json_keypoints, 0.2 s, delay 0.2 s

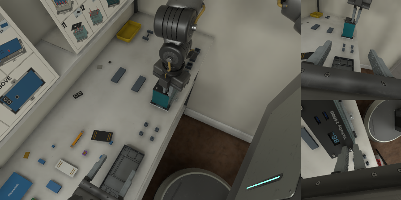R 401 -174 968, 0 0 -100, -100 8 0, 12. L 382 135 983, 12 -98 -14, -99 -12 0, 84. Base. Camera 239 205 1585, 27 -43 -86, -83 -56 2
{"right": {"points": [400.5, -173.4, 1088.0, 416.9, -175.0, 968.1, 384.9, -172.6, 968.0]}, "left": {"points": [367.6, 253.2, 999.5, 330.0, 129.1, 983.3, 433.1, 141.3, 982.9]}, "base": [0.0, 0.0, 0.000]}

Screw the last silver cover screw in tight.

{"right": {"points": [401.1, -174.3, 1088.4, 416.0, -167.7, 968.5, 387.0, -181.3, 968.4]}, "left": {"points": [367.7, 253.1, 999.5, 330.0, 129.0, 983.3, 433.1, 141.2, 982.9]}, "base": [-0.1, 0.0, 0.000]}
